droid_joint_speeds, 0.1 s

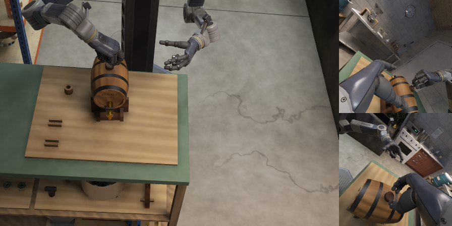R joints 61 72 -56 96 100 -96 -38, 442 -233 248, 0 2 -100, 31 95 2, 26, tips 15 25 124, 24 66 125, 6 65 125, -10 40 66, -22 39 60. L joints -33 0 29 114 72 -55 30, 432 -22 239, -4 -100 0, -100 4 0, 96, tips 15 12 123, 24 -102 126, 6 -106 125, -10 -40 66, -21 -39 60. Torso joints 563. Base. Camera 1606 -399 1543, -56 20 -80, 22 97 9

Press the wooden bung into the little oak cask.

[0.00, 0.00, 0.00, 0.00, 0.00, 0.00, 0.00, 0.80, 0.001, 0.014, 0.000, 0.000, -0.014, 0.001, 0.000, -0.029, 0.001, 0.000, 0.000, 0.000, 0.000, 0.000, 0.000, 0.00, 0.00, 0.00, 0.00, 0.00, 0.00, 0.00, 0.00, 0.000, 0.000, 0.000, 0.000, 0.000, 0.000, 0.000, 0.000, 0.000, 0.000, 0.000, 0.000, 0.000, 0.000, 0.000, 0.000, 0.000, 0.000, 0.00]
